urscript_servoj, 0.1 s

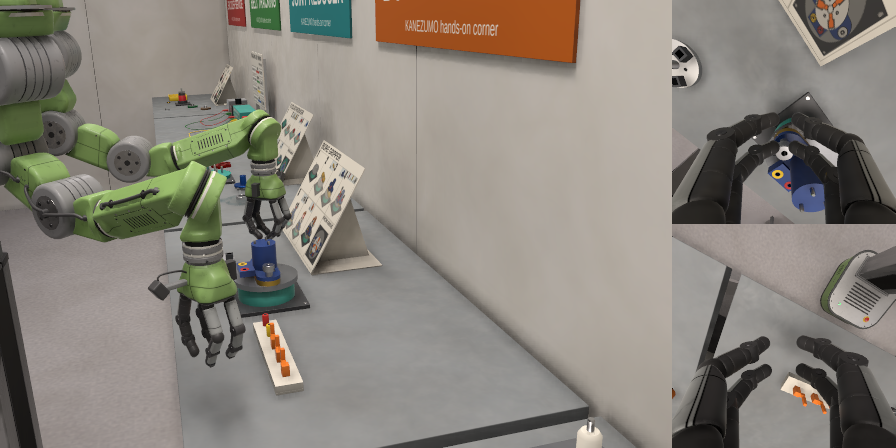R joints 47 -25 76 56 128 137 -38, 344 -482 144, -1 -1 -100, -48 88 0, 29, tips 18 -23 147, 18 22 147, -18 22 147, -18 -23 147. L joints -11 -2 55 54 129 136 -79, 528 106 131, 0 0 -100, 77 -64 0, 12, tips 18 15 145, 18 -13 145, -18 -12 144, -18 14 145. Torso joints 843. Base. Camera 304 -1471 645, 23 93 -30, 97 -25 -3
servoj([0.8201, -0.4301, 1.3234, 0.9828, 2.2295, 2.3897, -0.6545]) # right
rq_move(196) # right
set_thumb([0.018, -0.023, 0.147]) # right
set_index([0.018, 0.022, 0.147]) # right
set_middle([-0.018, 0.022, 0.147]) # right
set_ring([-0.018, -0.023, 0.147]) # right
servoj([-0.2006, -0.0277, 0.9570, 0.9355, 2.2545, 2.3672, -1.3784]) # left
rq_move(230) # left
set_thumb([0.018, 0.015, 0.145]) # left
set_index([0.018, -0.013, 0.145]) # left
set_middle([-0.018, -0.012, 0.144]) # left
set_ring([-0.018, 0.014, 0.145]) # left
set_torso([0.843])
set_base([0.000, 0.000, 0.0000])

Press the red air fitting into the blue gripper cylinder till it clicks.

servoj([0.6886, -0.4624, 1.2802, 1.0656, 2.2249, 2.4089, -0.4473]) # right
rq_move(215) # right
set_thumb([0.019, -0.019, 0.146]) # right
set_index([0.018, 0.018, 0.146]) # right
set_middle([-0.018, 0.017, 0.146]) # right
set_ring([-0.018, -0.018, 0.146]) # right
servoj([-0.1322, -0.1152, 1.0660, 0.9530, 2.1986, 2.4436, -1.4892]) # left
rq_move(175) # left
set_thumb([0.018, 0.028, 0.146]) # left
set_index([0.018, -0.028, 0.146]) # left
set_middle([-0.018, -0.028, 0.146]) # left
set_ring([-0.018, 0.028, 0.146]) # left
